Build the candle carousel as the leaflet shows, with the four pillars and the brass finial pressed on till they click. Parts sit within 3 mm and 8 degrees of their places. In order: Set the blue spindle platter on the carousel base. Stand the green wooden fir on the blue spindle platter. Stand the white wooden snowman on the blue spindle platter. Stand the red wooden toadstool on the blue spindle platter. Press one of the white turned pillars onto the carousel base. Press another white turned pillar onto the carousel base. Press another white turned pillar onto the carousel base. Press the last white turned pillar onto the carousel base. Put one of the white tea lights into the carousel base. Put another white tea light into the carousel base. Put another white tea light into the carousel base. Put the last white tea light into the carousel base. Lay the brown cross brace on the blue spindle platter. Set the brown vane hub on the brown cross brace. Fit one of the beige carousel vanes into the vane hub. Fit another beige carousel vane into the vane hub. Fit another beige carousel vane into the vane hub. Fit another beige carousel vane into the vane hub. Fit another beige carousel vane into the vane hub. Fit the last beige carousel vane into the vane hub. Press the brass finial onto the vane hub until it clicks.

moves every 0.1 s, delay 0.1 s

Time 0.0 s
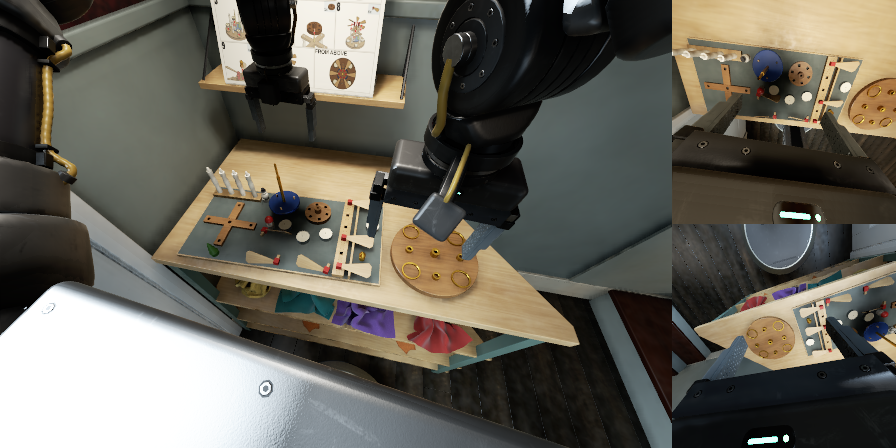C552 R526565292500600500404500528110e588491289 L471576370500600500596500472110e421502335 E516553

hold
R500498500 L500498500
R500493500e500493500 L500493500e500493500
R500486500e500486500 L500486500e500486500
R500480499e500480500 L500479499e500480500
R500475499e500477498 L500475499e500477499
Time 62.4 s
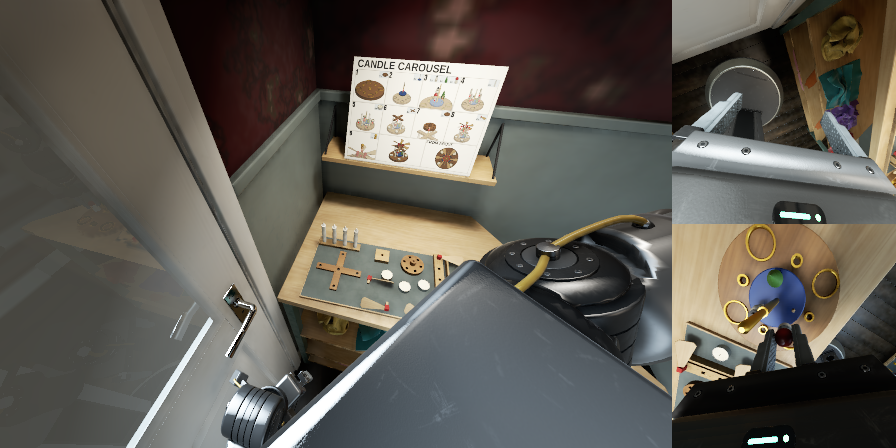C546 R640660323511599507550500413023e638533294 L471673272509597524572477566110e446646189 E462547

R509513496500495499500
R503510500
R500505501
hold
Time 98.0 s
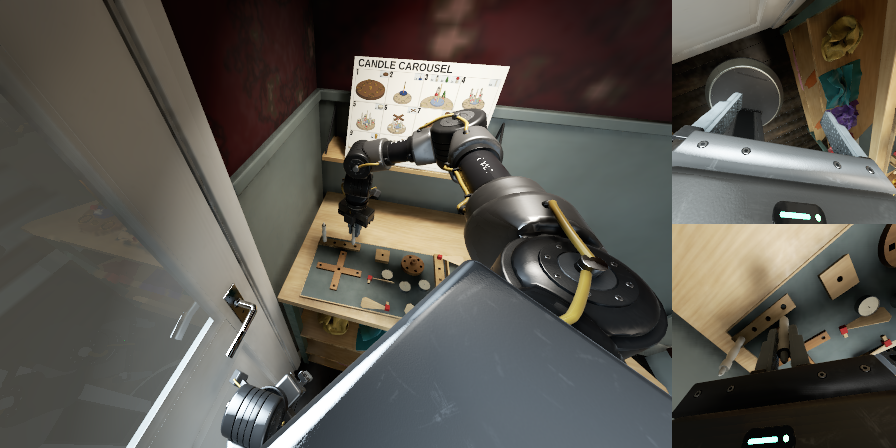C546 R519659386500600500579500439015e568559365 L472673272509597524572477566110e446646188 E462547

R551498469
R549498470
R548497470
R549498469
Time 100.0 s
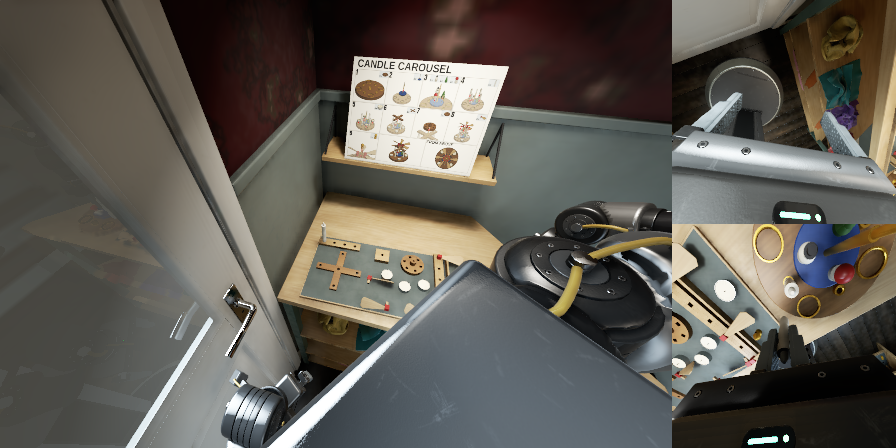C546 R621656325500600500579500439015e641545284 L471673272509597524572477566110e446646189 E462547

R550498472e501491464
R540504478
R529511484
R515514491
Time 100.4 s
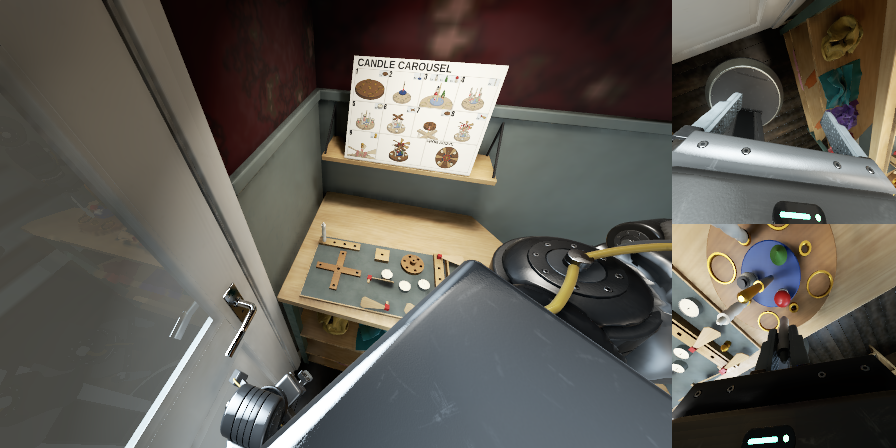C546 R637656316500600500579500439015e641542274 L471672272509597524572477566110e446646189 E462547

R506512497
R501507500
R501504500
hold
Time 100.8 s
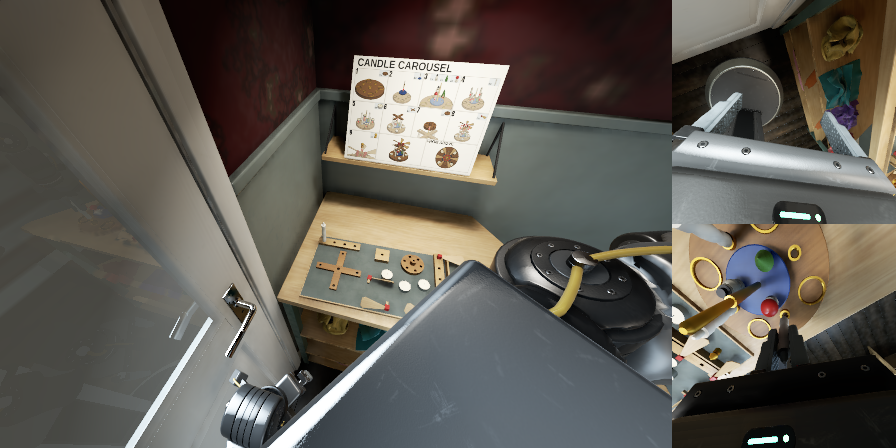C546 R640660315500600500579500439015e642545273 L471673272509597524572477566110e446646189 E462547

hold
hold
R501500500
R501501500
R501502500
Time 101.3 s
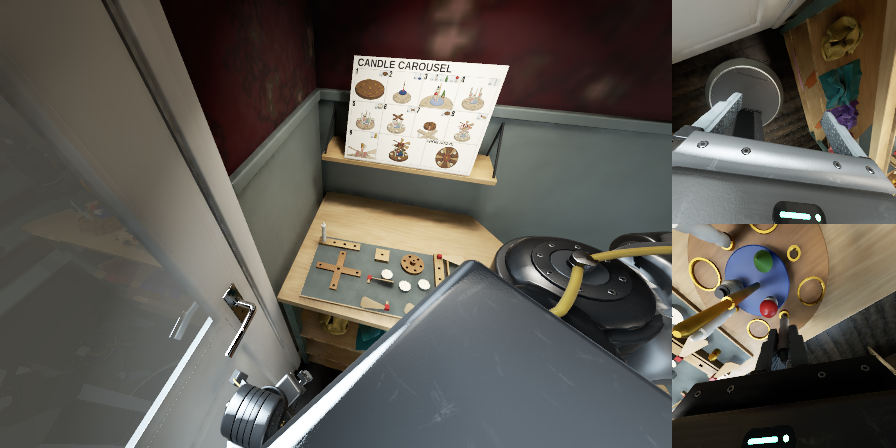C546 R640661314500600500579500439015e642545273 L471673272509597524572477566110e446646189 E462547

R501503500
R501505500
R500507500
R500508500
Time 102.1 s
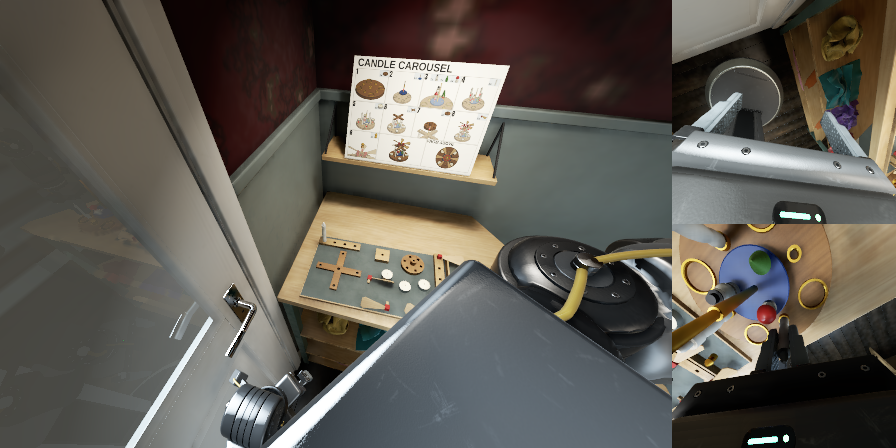C546 R641665315500600500579500439015e642548274 L472673272509597524572477566110e446646189 E462547

hold
hold
R500502499500500500509
R500500499
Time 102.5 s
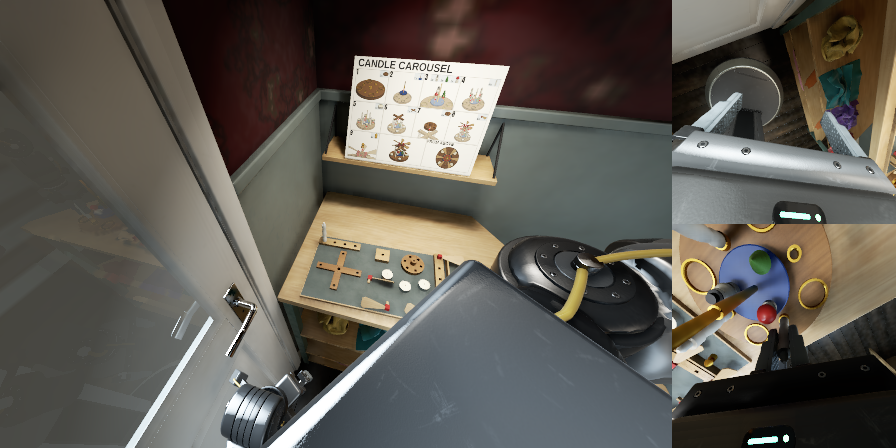C546 R641665315500600500579500439015e642549274 L472673272509597524571477566110e446646189 E462547

R500496500499500500509
R500494500499500500509
R499493500500500500509
R499494499501500500509
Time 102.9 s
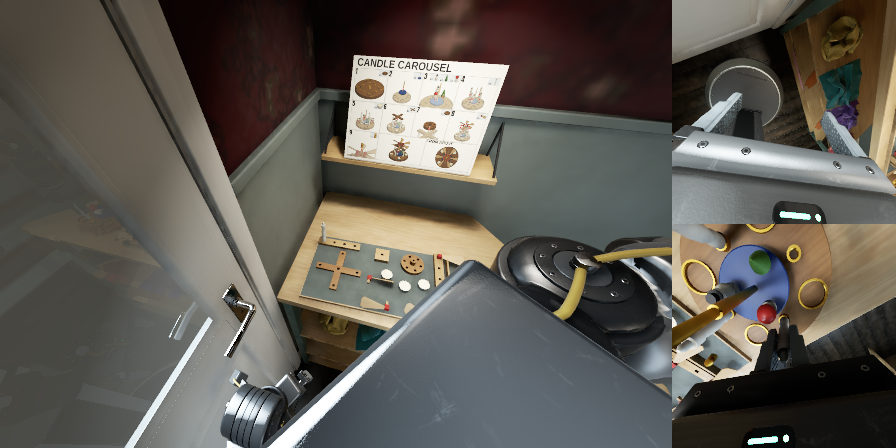C546 R640664315500600499579500439016e641547274 L471672272509597524572477566110e445646189 E462547

R499496499501500500509
hold
hold
hold
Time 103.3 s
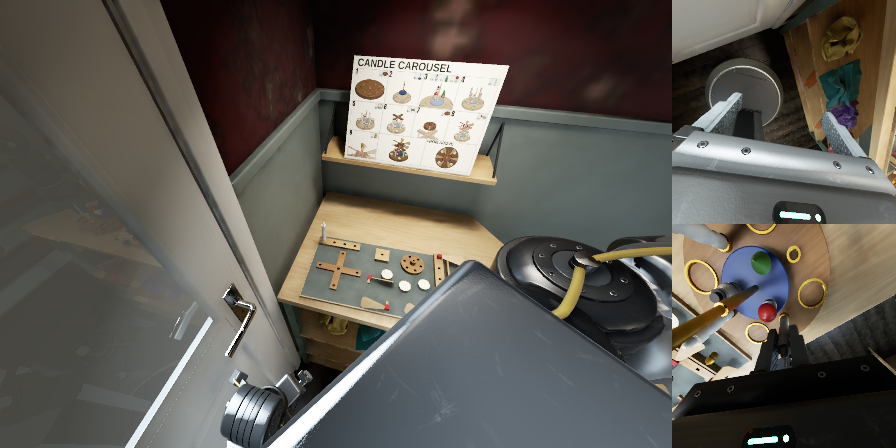C546 R640663315500600500579500439016e642547274 L471673272509597524572477566110e446646189 E462547

R500498500500500500515
R500498500500500500506
hold
hold
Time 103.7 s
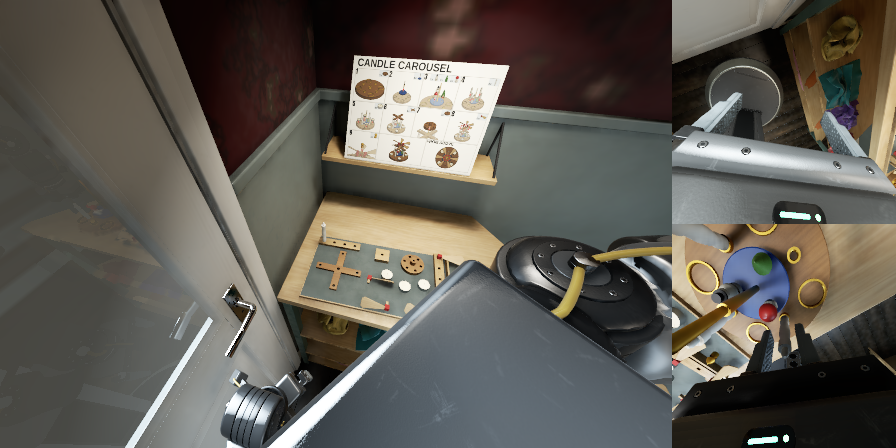C546 R641662315500600500579500439031e642546273 L471673272509597524572477566110e446646189 E462547

hold
hold
R500494500
R500484500e500489493
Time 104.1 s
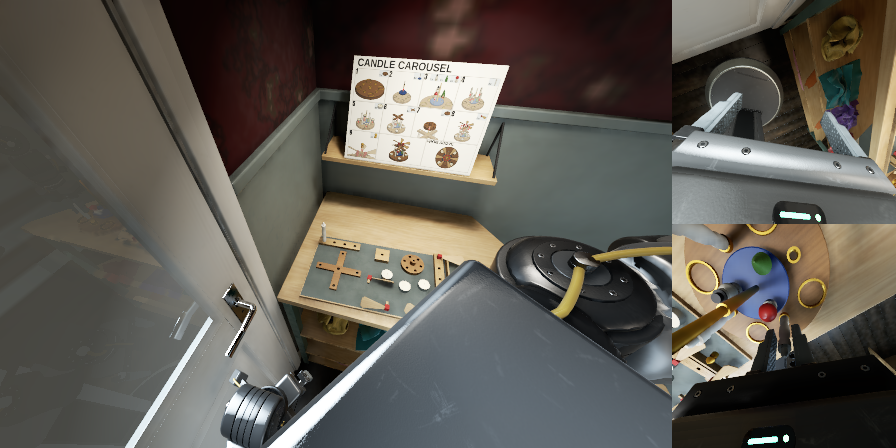C546 R641662315500600500579500439022e642546273 L471673272509597524572477566110e446646189 E462547

R499469500e498480491 Le500498499
R499455501e496468491
R489453506e495467497
R472463515500501500500e497478506
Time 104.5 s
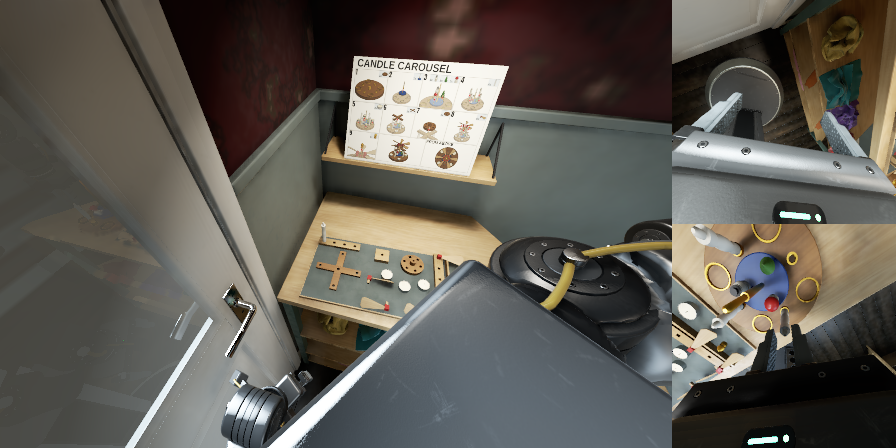C546 R639646316500600500579500439022e640535270 L471673272509597524572477566110e446646189 E462547

R456480524
R449492529500502501500
R448499529499502501510
R448502527e498511544
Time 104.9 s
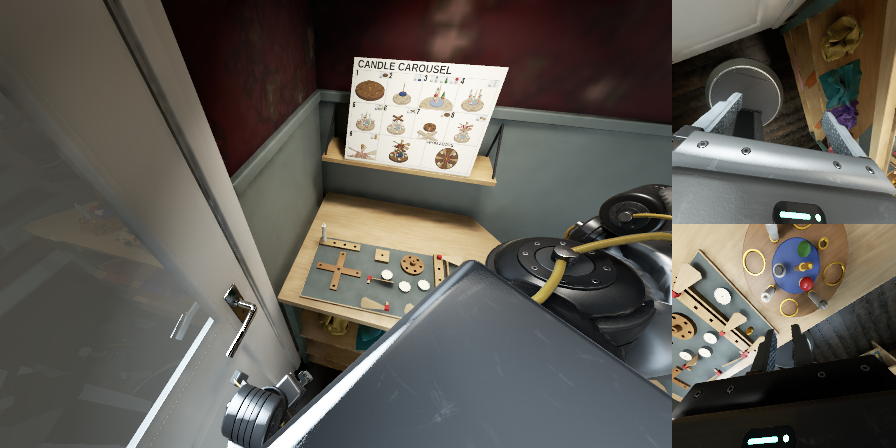C546 R620642326500600500578500437022e640534281 L471673272509597524572477566110e446646188 E462547

R447502527500501500500e496514546
R447502528500502500500e492516551
R447501528500502500500
R447501529500502500500
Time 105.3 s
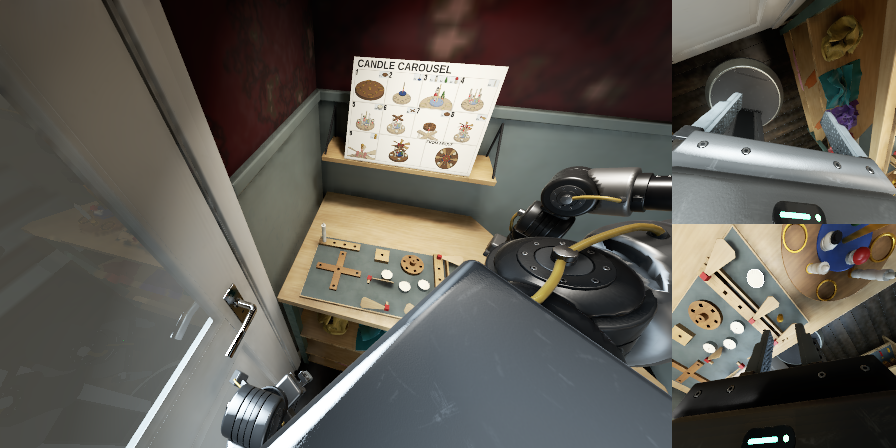C546 R599642337500600500576500435032e637540302 L471673272509597524572477566110e446646189 E462547

R446501530
R447502529500502500500
R447502528
R447502528500502500500
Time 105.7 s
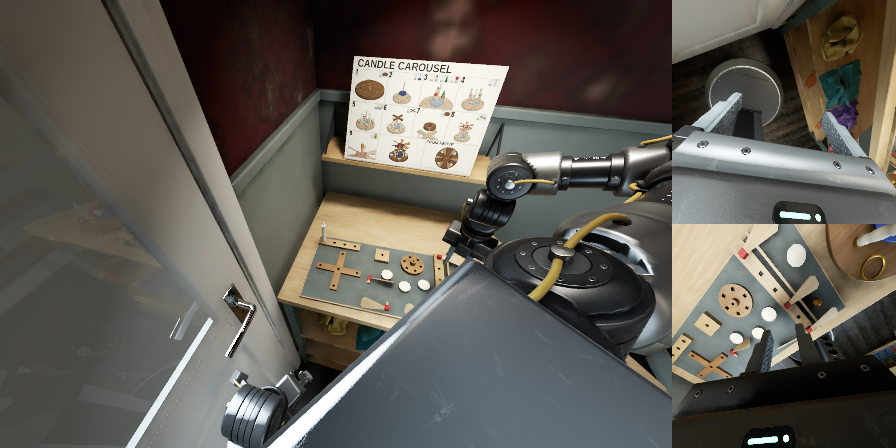C546 R580643347500600500575500434032e629546320 L471673272509597524572477566110e446646188 E462547

R446501529
R446501530500502500500
R447501530
R448501529500502500500e454513539
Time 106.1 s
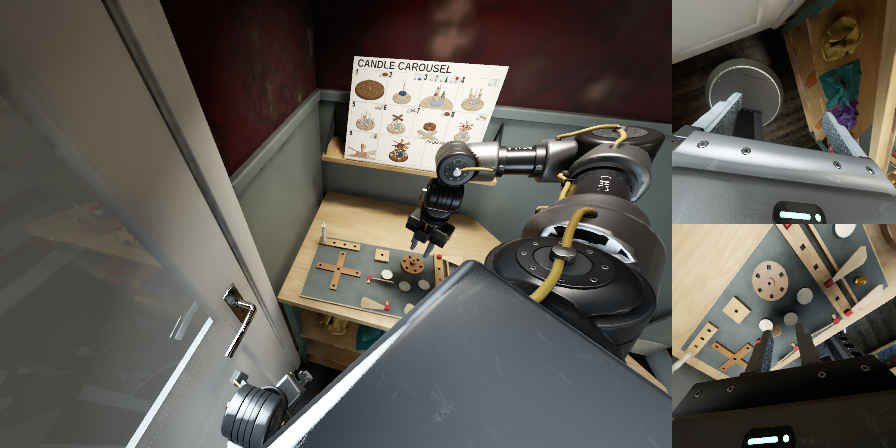C546 R555643361500600500573500432032e610556344 L471673272509597524572477566110e446646189 E462547

R447500528e452507536
R446500529501502500500e449498534
R447501528e448494530
R447501529500502500500e444488528
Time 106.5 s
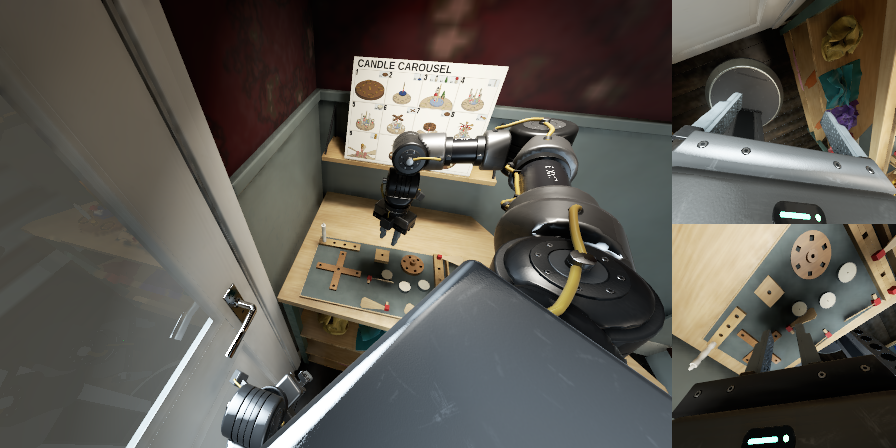C546 R536644371500600500571500430032e594558355 L471673272509597524572477566110e446646189 E462547

R448502529e442483524
R447500529501502500500e441485520
R448500528e443492514
R448500527501502500500
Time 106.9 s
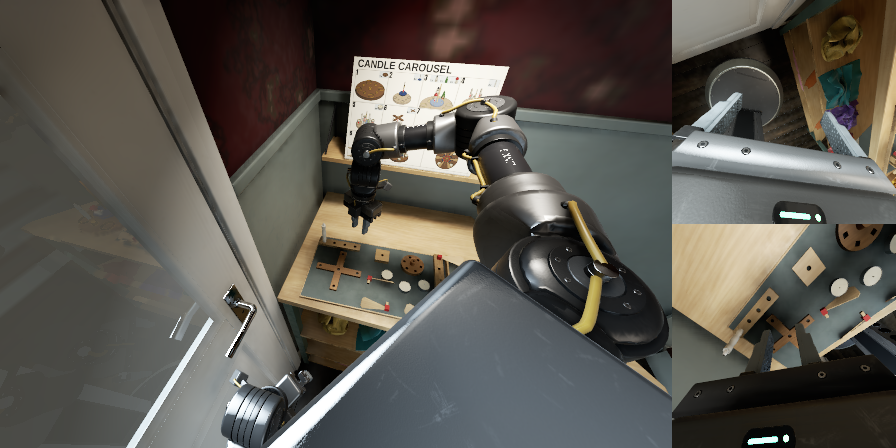C546 R512644384500600500570500428032e565552366 L472673272509597524572477566110e446646189 E462547

R448500527
R448501527500501501500
R454504524500501501500
R467510518
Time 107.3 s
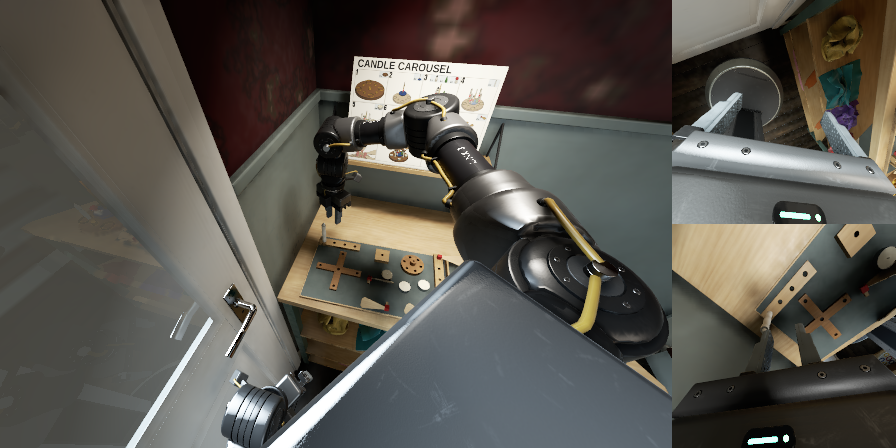C546 R492645395500600499568500427032e541553368 L472673272509597524572477566110e446646188 E462547

R482514510501501500500
R493513504
R500509501
hold
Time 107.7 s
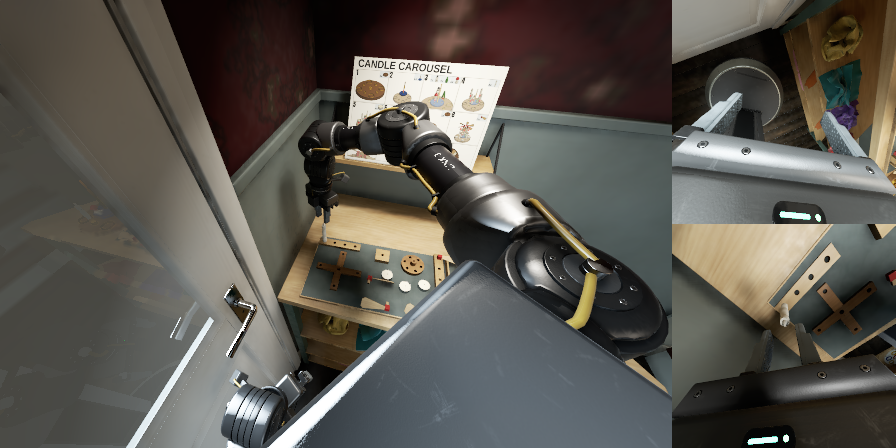C546 R487650398500600500568500426032e534557367 L471673272509597524572477566110e446646189 E462547

hold
hold
hold
hold
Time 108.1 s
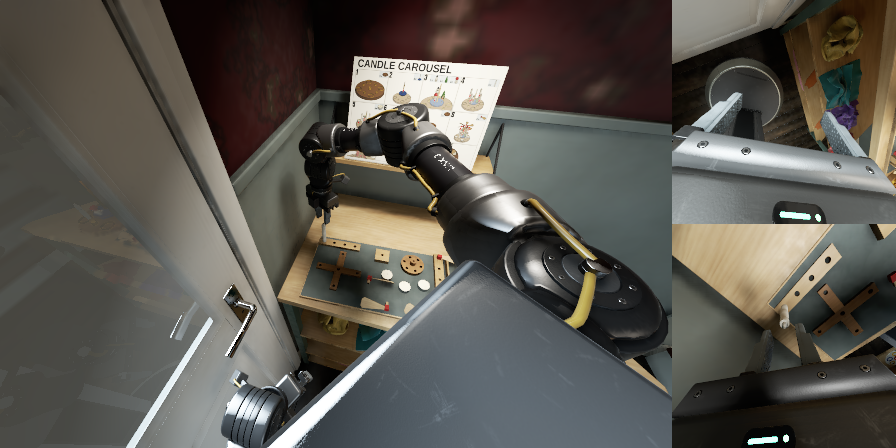C546 R487650398500600500568500426032e534557367 L472673272509597524572477566110e446646189 E462547

R501509500
R501519501
R501527500
R500529500
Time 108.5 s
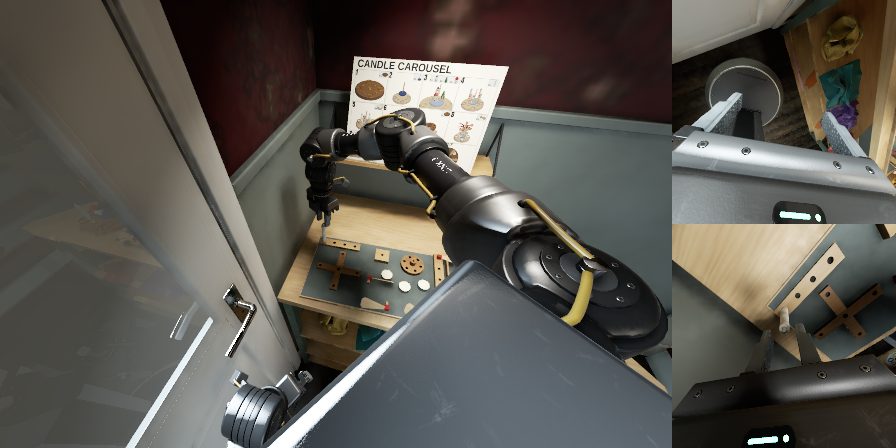C546 R487656398500600500568500426032e532561366 L471673272509597524572477566110e446646189 E462547

R500528499
R500524499
R500517499
R500511500
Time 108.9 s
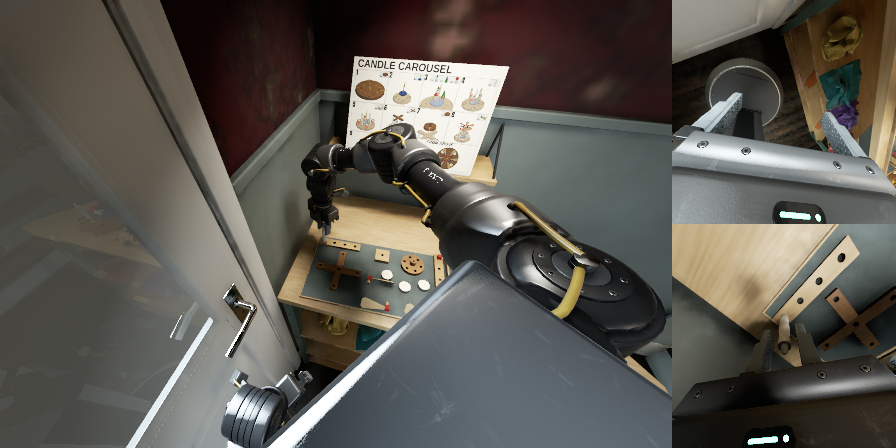C546 R487666398500600500568500426032e531567365 L472673272509597524572477566110e446646189 E462547

R500505500
hold
R500500500
R501500500500500500468
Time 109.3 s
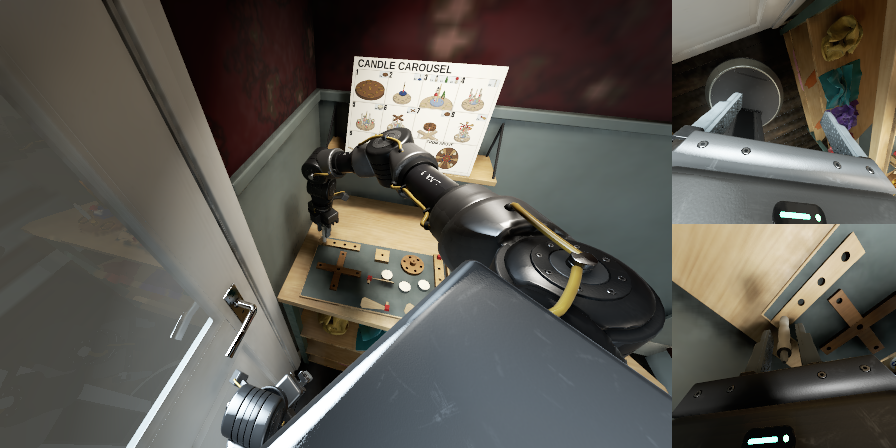C546 R487668398500600500568500426032e530569365 L472673272509597524572477566110e446646189 E462547

R500500500
hold
hold
R500499500
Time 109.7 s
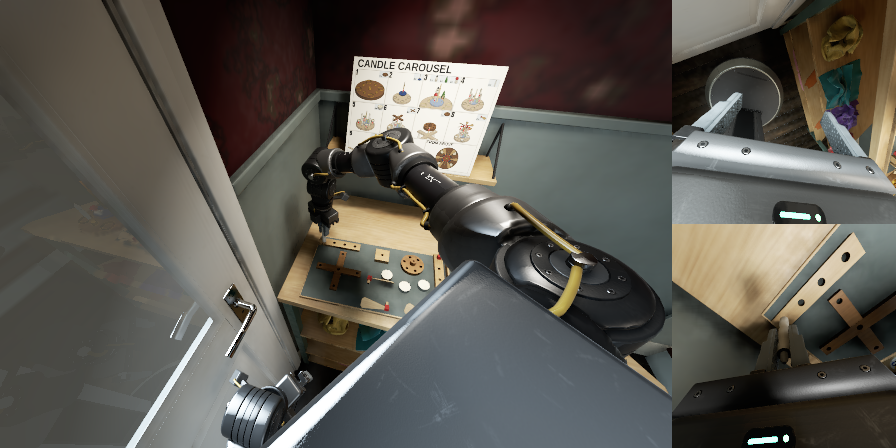C546 R487668398500600500568500426015e530569365 L471673272509597524572477566110e446646189 E462547

R500494500
R500487500
R500481500
R500479500
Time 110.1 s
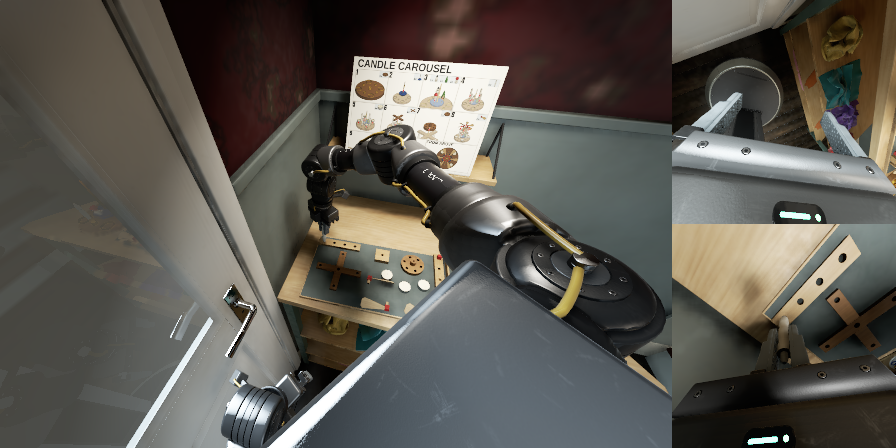C546 R487665398500600500568500426015e530567365 L471673272509597524572477566110e446646188 E462547

R500485499e503486502
R500491499e502491501
R500496500
hold
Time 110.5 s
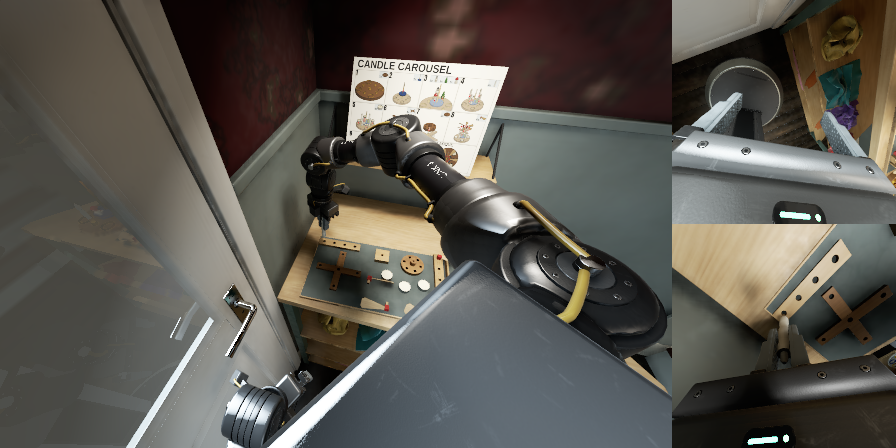C546 R487659398500600500568500426015e532562366 L472673272509597524572477566110e446646189 E462547

R500499500
hold
hold
R511497496
R523494492
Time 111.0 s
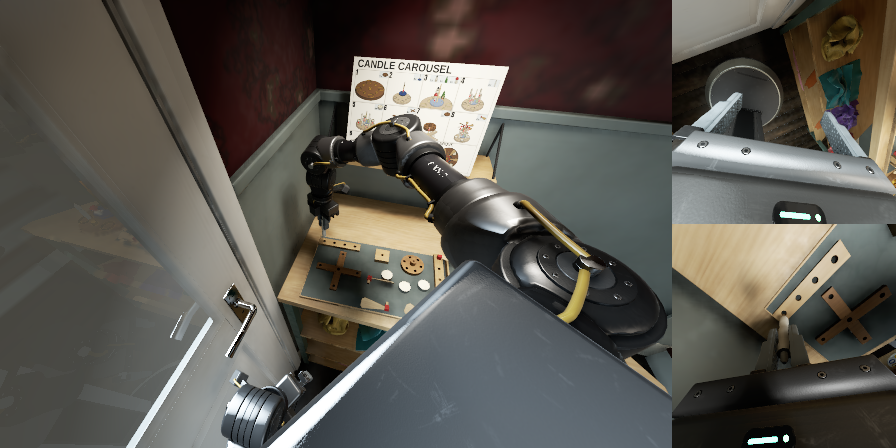C546 R487659398500600500568500426015e532562366 L471673272509597524572477566110e446646189 E462547

R537489486
R546486481
R551485479
R553485478
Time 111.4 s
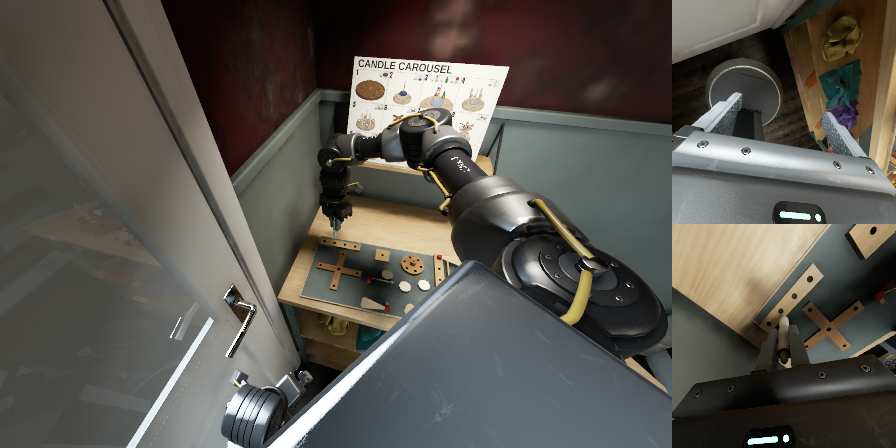C546 R500655393500600501568501426015e549559368 L472673272509597524572477566110e446646188 E462547

R553486478e559488490
R555486477e556488488
R555487477
R555487477
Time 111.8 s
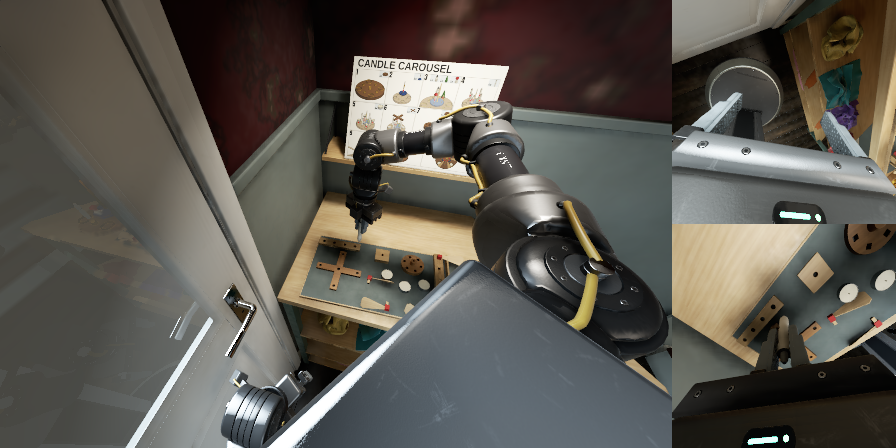C546 R525649383500600500568501426015e580554362 L472673272509597524571477566110e446646188 E462547

R553487477
R553486477
R551486477
R551485476
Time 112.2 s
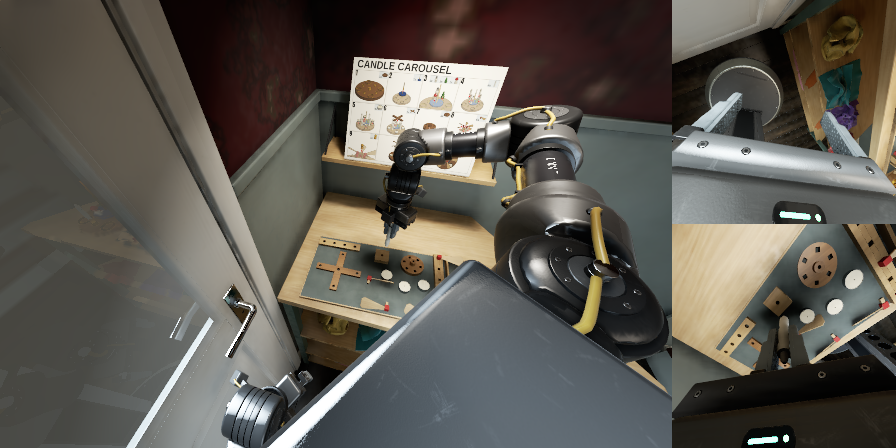C546 R547643374499600500568501426015e602552351 L471674272509597524572477566110e446646188 E462547

R552486477
R553486478
R554485478
R553484478
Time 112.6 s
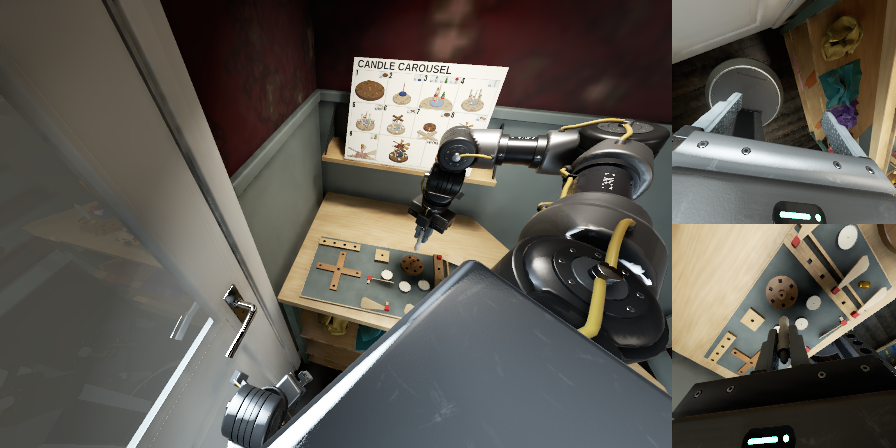C546 R568637364499600500568501426015e620553333 L471674272509597524572477566110e446646188 E462547

R552484477e534494451 Le500501500
R552485477e529485450
R553486476e525476450
R552486477e519468452
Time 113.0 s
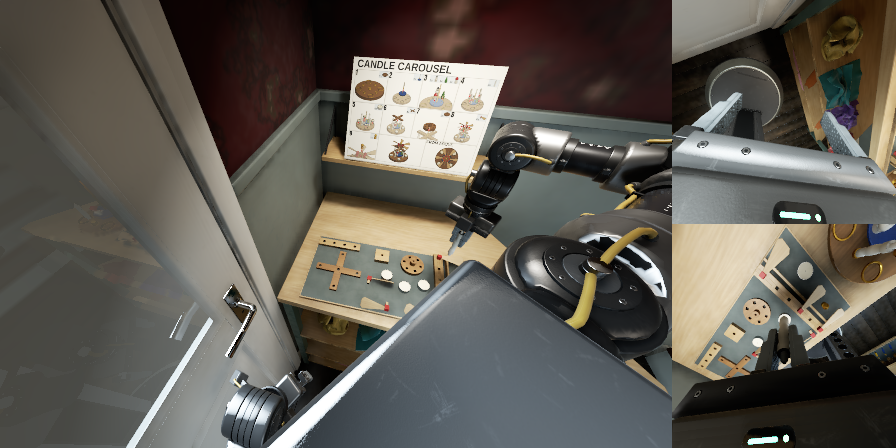C546 R590631355499600500568500426015e633547313 L471673272509597524572477566110e446646188 E462547

R554486477e513460454
R554486478e508457456
R554485478e503455458
R554483479e500464462
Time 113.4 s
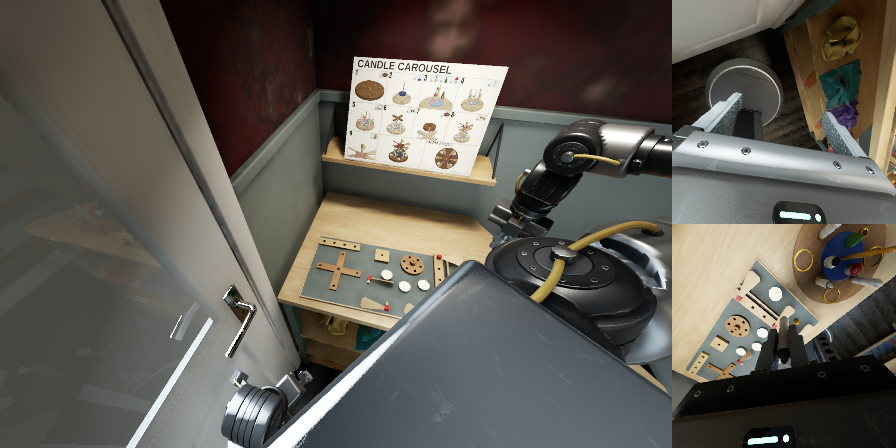C546 R609626347500600500568500426015e637535299 L471673272509597524572477566110e446646189 E462547

R554483478e500476464
R553484477e500485467
R553485477e499487471
R552487478e498489477
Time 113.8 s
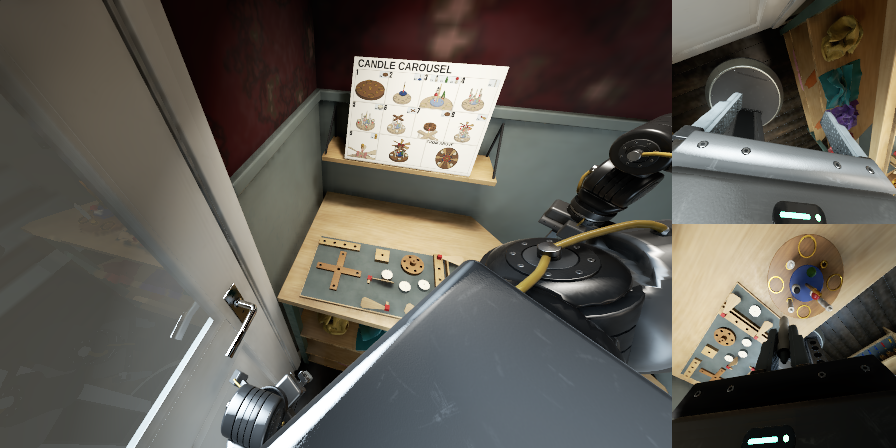C546 R631619338499600500568500426015e637523283 L472673272509597524572477566110e446646189 E462547

R552492479e499493483
R549499481
R540509485
R529519489
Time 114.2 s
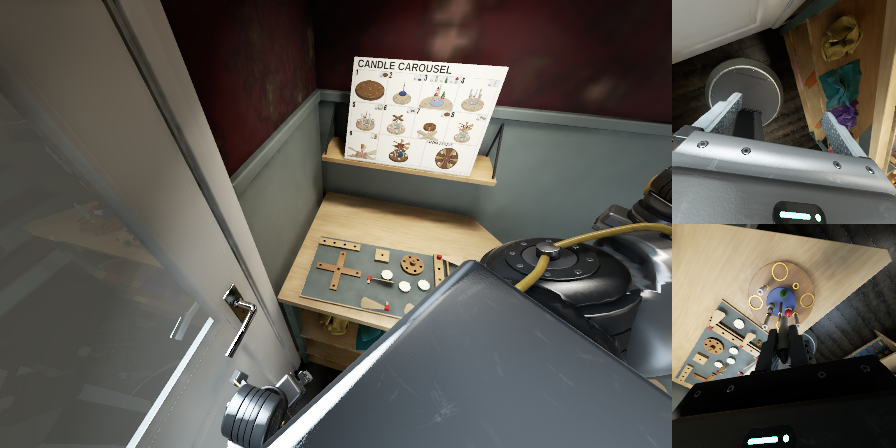C546 R655616329499600500568501426015e637521276 L472673272509597524572477566110e446646189 E462547

R516526493
R508529496
R502530498
R500530499
